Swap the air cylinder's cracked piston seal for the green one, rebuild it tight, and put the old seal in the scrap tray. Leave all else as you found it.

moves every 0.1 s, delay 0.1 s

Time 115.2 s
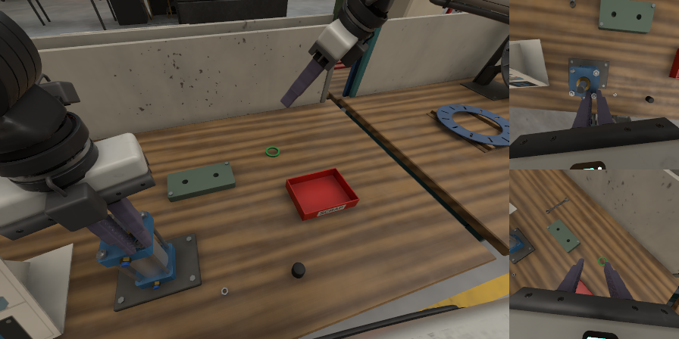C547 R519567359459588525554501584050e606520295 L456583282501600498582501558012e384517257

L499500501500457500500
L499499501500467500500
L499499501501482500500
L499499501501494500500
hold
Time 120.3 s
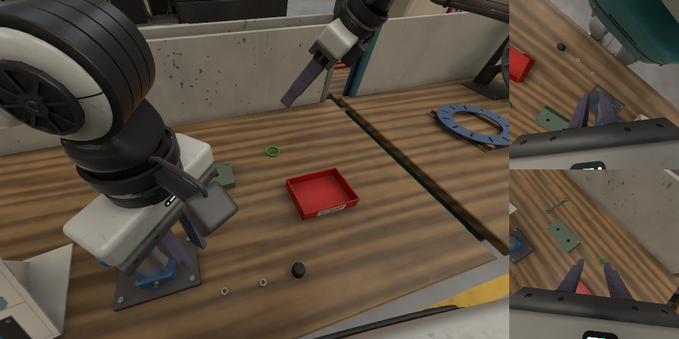C547 R519567359459588525554501584050e606520295 L474581276500600502444501417022e401523275

L459473499500554501500
L459480499499554501500e473510478
L460487499499554501500e475513478
L463496499500553501500e477511476
L468508499500552501500e479509475
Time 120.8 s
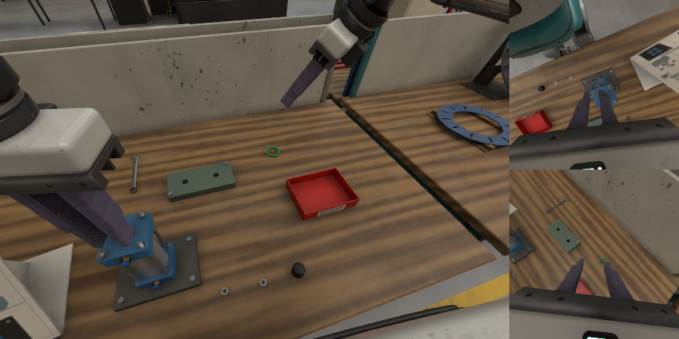C547 R519567359459588525554501584050e606520295 L451569277502600501400501505022e385528262

L475515499500548501500e482511478
L484520499500540501500e487509483
L492520500500529500500e492509489
L497513500500515500500e497505495
L499505501e499503499
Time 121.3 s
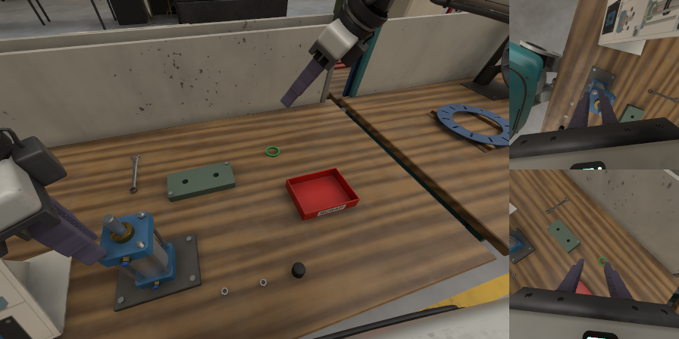C547 R519567359459588525554501584050e606520295 L441578277502600500429501571022e376534251

L500501501e501501501
Le500500500
hold
L500500500
hold
hold
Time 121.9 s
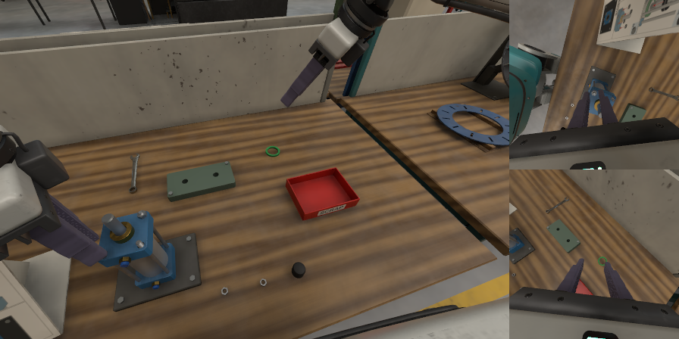C547 R519566359459588525554501584050e606520295 L441578277502600501430501572022e375534251

hold
L500500501
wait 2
L501504500
L501508500
L501510500
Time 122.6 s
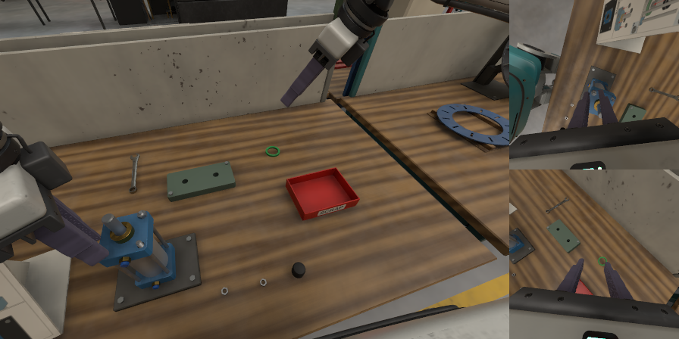C547 R519566359459588525554501584050e606520295 L442579278502600501430501571022e375534251

L500510500
L500508500
L501505500
hold
L500500500
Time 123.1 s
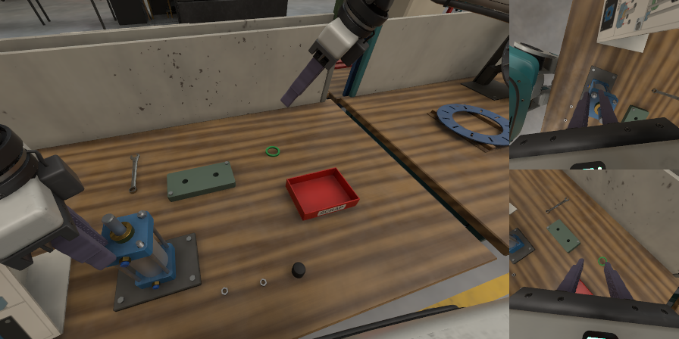C547 R519566359459588525554501584050e606520295 L442584278502600501430501572022e375537251

L500500500500500500478
hold
hold
hold
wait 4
L500500500500486500500
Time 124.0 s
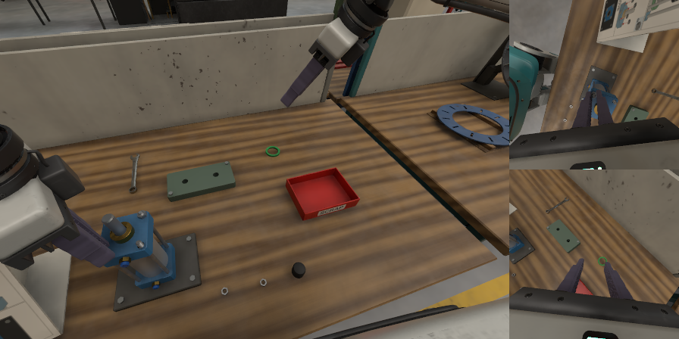C547 R519566359459588525554501584050e606520295 L442584278501600501430501571012e375537251

L500499500500469500500
L500499499500455500500
L500499499500447500500e499491497
L500499499500443500500
L501500499500442500500
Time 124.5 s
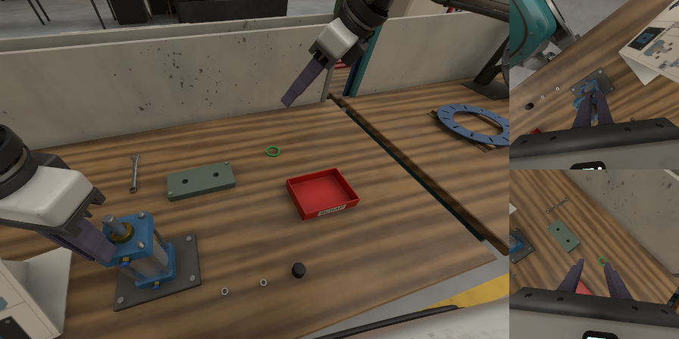C547 R519566359459588525554501584050e606520294 L442584277501600502400501505012e375535250

L501500499500443500500
L501500499500443500500e500492498
L502500499500442500500
L502499499500442499500
L502500500500443499500
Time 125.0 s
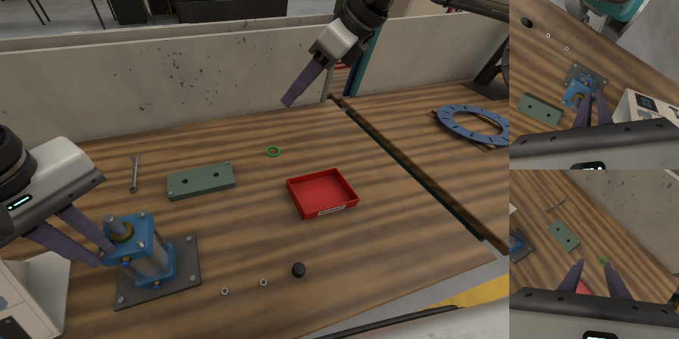C547 R519566359459588525554501584050e606520295 L442584276498600502451501413012e375531249

L502500500500443499500e501492498
L502500500500442499500
L502500501500442499500
L502500501500442499500
L502500502500442500500e500491498
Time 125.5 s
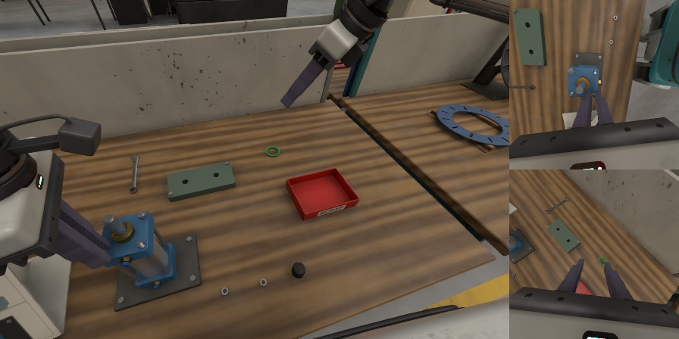C547 R519567359459588525554501584050e606520295 L443584276498600500556501417012e374528247

L502500502500442500500
L502500502501444500500
L502500502501452500500
L501500502501463499515
L501500502501480499509
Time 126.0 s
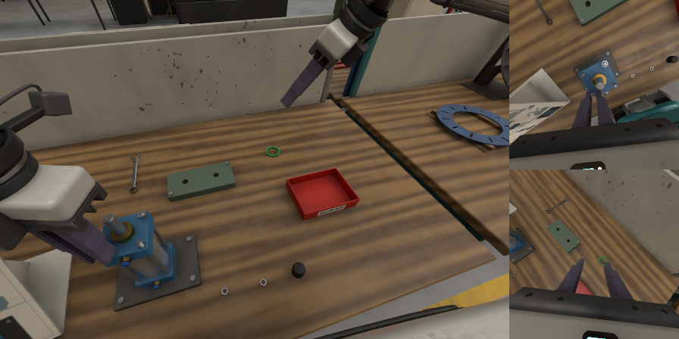C547 R519567359459588525554501584050e606520295 L444584277499600498600501502012e375525247

L501500502501494500500
hold
hold
hold
L500499500500502500500
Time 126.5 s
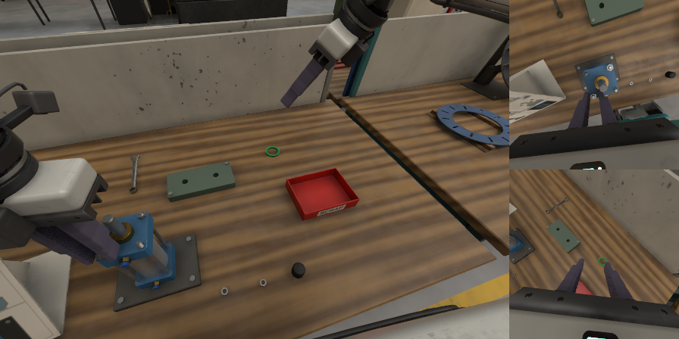C547 R519567359459588525554501584050e606520295 L444584277500600499599501514021e375524246

L500497500500514500500e500497499
L500495500500527500500
L500494500500540500500
L500493500500549500500
L500495500500553500500
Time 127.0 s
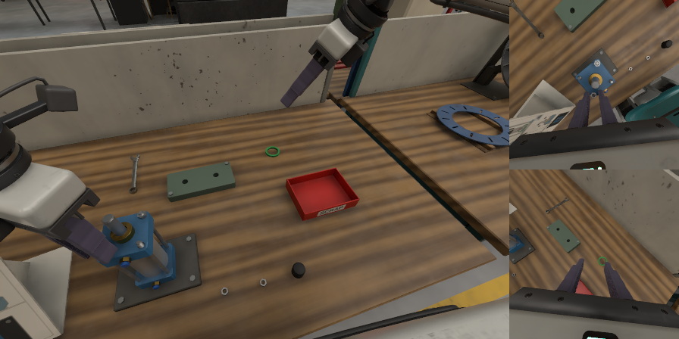C547 R519567359459588525554501584050e606520295 L444581277499600499594501466021e375524247

L500498500500554500500e501503502
L499499500500553500500
L499499500500553500500
L500500500500554500500
L501500501500554500500
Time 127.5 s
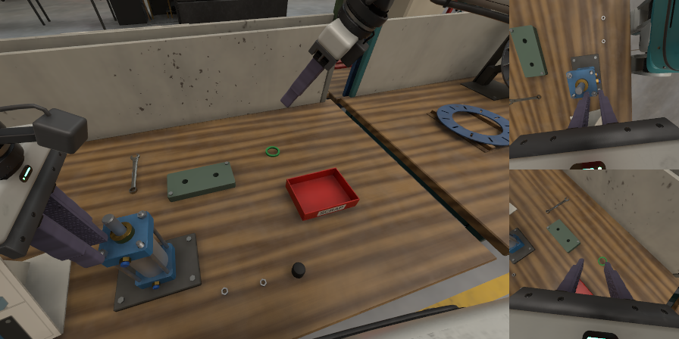C547 R519567359459588525554501584050e606520295 L443580276499600500520500402021e375527248

L500500500500553501500e500504503
L500501500501553500500
L500500500501553500500
L500500500500553500500
L500500500500554500500e501504502
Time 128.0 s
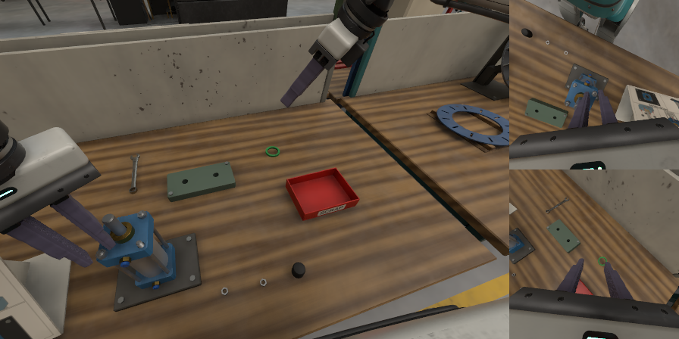C547 R519567359459588525554501584050e606520295 L442580276499600502426501432021e375531250

L500500500500554500500
L500500500500553500500e501500501
L500502500500553500500e499497498
L500505500500553500500
L500507500500552500500
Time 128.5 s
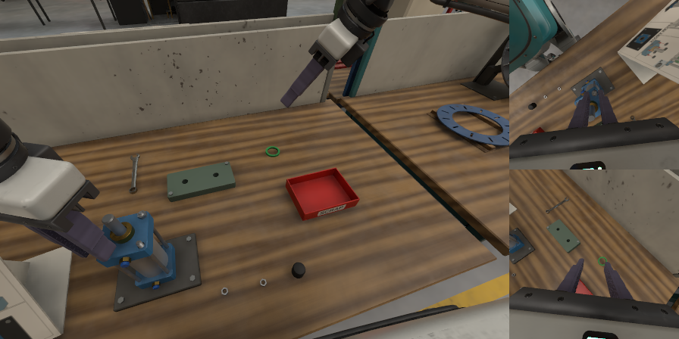C547 R519567359459588525554501584050e606520295 L442581277501600501407500538021e375533250

L500507500500545500500
L500506500500534500479e498505499
L500503500500519500500
hold
hold
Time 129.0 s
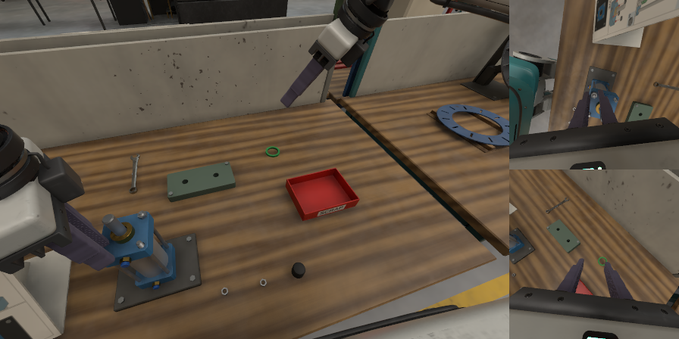C547 R519567359459588525554501584050e606520295 L442584278501600500439501579021e375536251

hold
hold
L500500500500498500500
L500500500500486499500
L500500500500472500500
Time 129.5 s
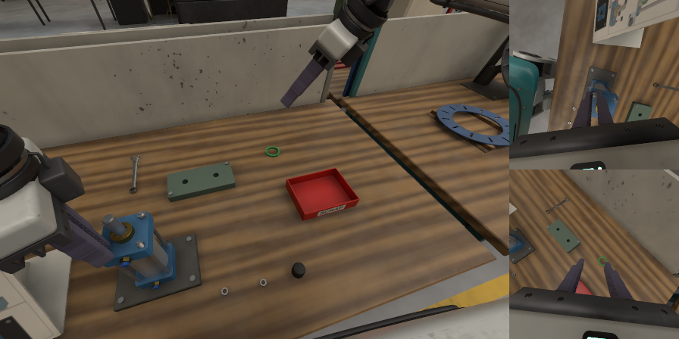C547 R519567359459588525554501584050e606520295 L442584278501600500435500576012e375536251

L500500500500460500500
L500500500500451500500e499492497
L500500500500448500500
L501500500500447500500
L501500500500446500500
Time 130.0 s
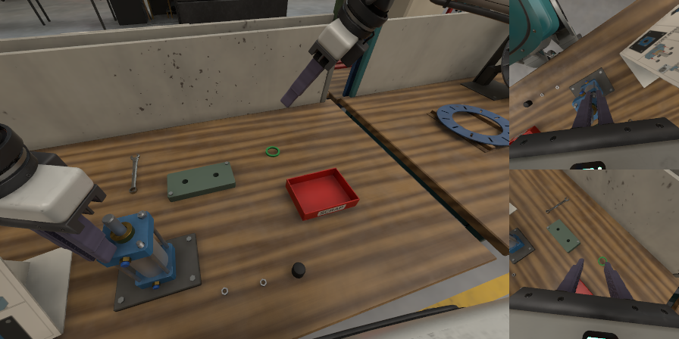C547 R519567359459588525554501584050e606520295 L442583277501600501400500502012e375533250

L501500500500446500500
L501500500500447500500e499492497
L501500500500447500500
L502500500500447500500
L502500500500447500500
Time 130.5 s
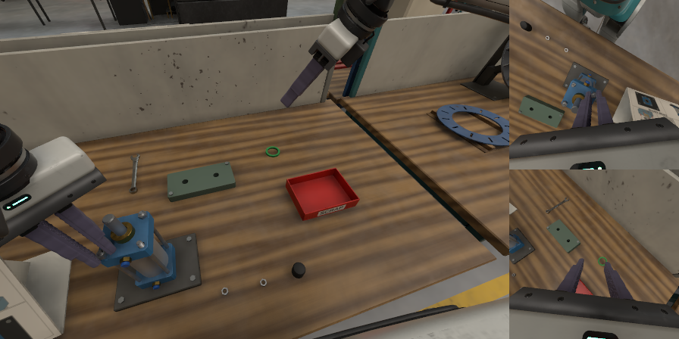C547 R519567359459588525554501584050e606520295 L442583276499600501447500415012e375530248

L502500500500447500500e501493499
L502500501500446500500
L502500501501446500500
L502500501501447500500e500493498
L502500501501447499500
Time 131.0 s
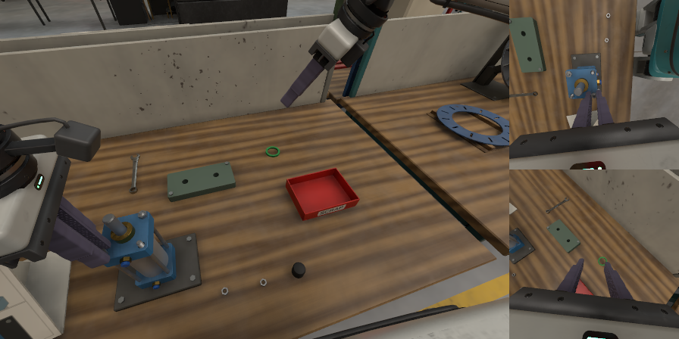C547 R519567359459588525554501584050e606520295 L443583276498600500545501411012e375527248

L502500501501447499500
L502500501500447499500e500494497
L502500501500448500500
L502500501501455500500
L501500501501466500500
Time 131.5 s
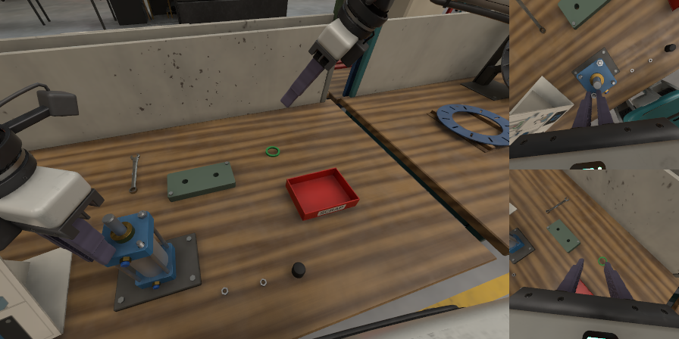C547 R519567359459588525554501584050e606520295 L444583277499600498599501490012e375524246

L501500501500481499500
hold
hold
L501500501501500500514
L501500501501500500509
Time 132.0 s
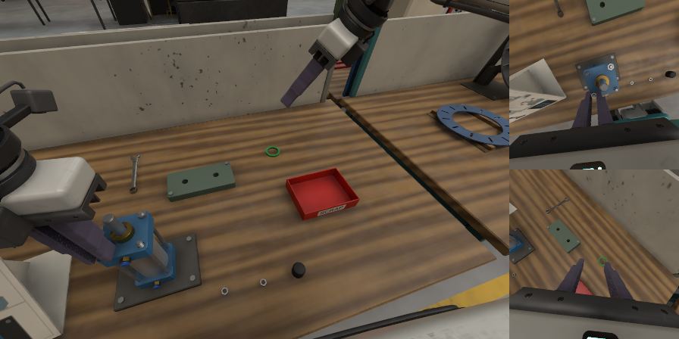C547 R519567359459588525554501584050e606520295 L444583277499600498599501514012e375523246

hold
hold
L500500501500503500500
L500498500500514500500e500497499
L500495500500528500500
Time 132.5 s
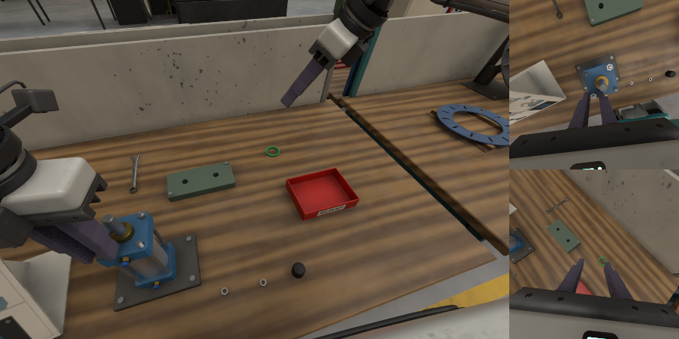C547 R519567359459588525554501584050e606520295 L444583277499600499600501510021e375523246

L500493500500541500500
L499493500500549500500
L499495500500552500500
L500498500500553500500e501505503
L500500500500554500500
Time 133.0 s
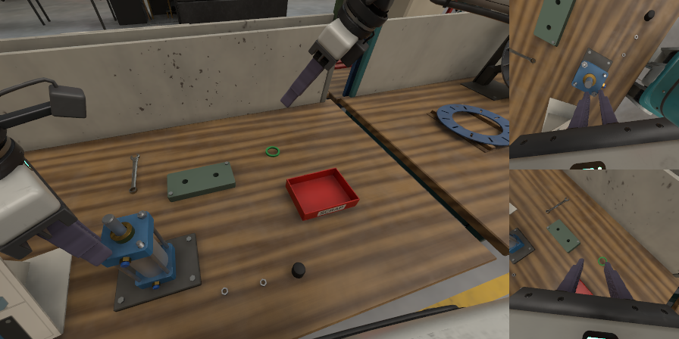C547 R519567359459588525554501584050e606520295 L444580276499600499573500432021e375524246

L501500500500554500500
L500500500500553501500e501504504
L500500500500553501500
L500500500500554500500
L500501500500554500500
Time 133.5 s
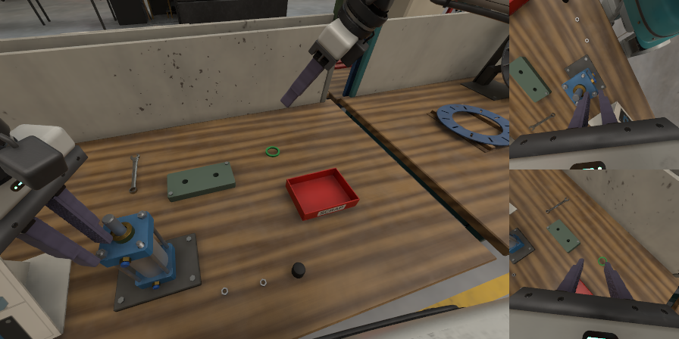C547 R519567359459588525554501584050e606520295 L443580276498600501479500402021e375527248

L500500500500553500500e499504501
L500500500500553500500
L500500500500553500500
L500501500500553500500
L500501500500554500500e499506501
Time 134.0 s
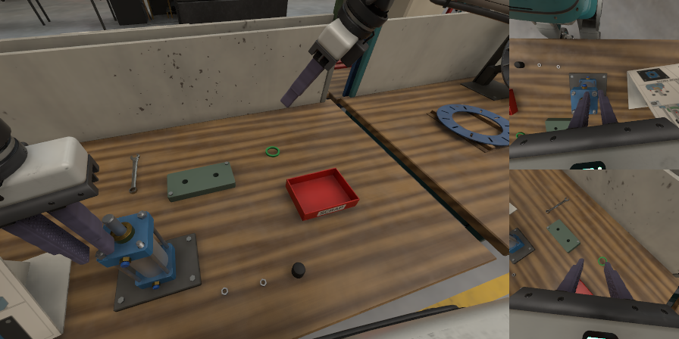C547 R519567359459588525554501584050e606520295 L442580276500600501405500467021e375531250

L500501500500554500500
L500504500500553500500e498500498
L500507500500552500500e498499497
L500507500500544500500e499503499
L500506500500534499479e500506499
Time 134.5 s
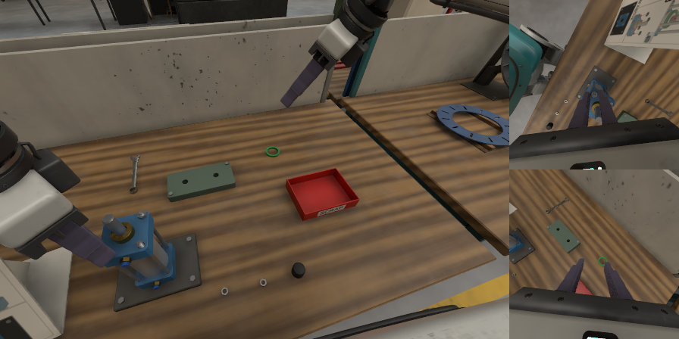C547 R519567359459588525554501584050e606520295 L442582277501600501422500562021e375533250

L500503501500519499500
L500500500500506500500
hold
L500499500500497500500
L500499500500486500500
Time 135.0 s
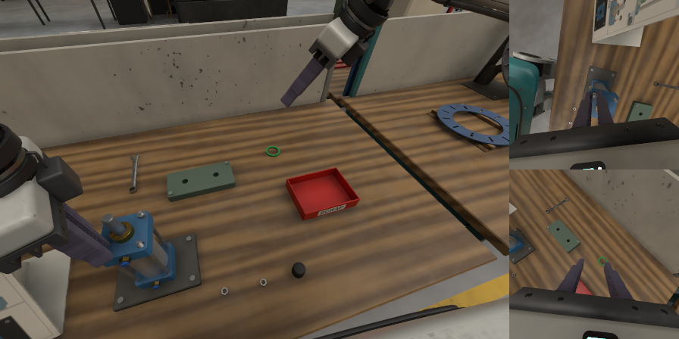C547 R519566359459588525554501584050e606520294 L442583278502600500438501579012e375534250

L500500500500473500500
L500499500500460500500
L500499500500451500500
L501499500500447500500e500490498
L501499500500446500500
